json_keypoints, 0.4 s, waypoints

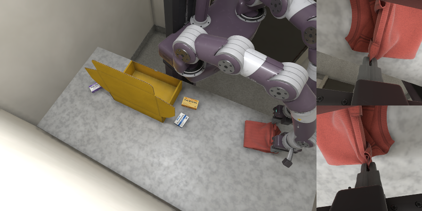R 531 -104 78, -5 -4 -100, 82 56 -7, 4. L 455 10 78, -6 -4 -100, -82 -56 7, 3. Base. Camera 379 -567 1047, -35 22 -91, 67 74 -8
{"right": {"points": [537.5, -99.1, 197.3, 521.2, -110.6, 78.3, 540.7, -97.3, 76.7]}, "left": {"points": [461.5, 14.4, 197.5, 445.2, 3.5, 78.6, 464.1, 16.4, 77.0]}, "base": [0.0, 0.0, 0.000]}

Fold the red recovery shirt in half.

{"right": {"points": [553.7, -90.5, 170.5, 537.1, -101.9, 51.8, 553.6, -90.7, 50.1]}, "left": {"points": [475.9, 25.7, 170.7, 459.9, 13.9, 51.9, 476.4, 25.1, 50.3]}, "base": [0.0, -0.1, 0.000]}
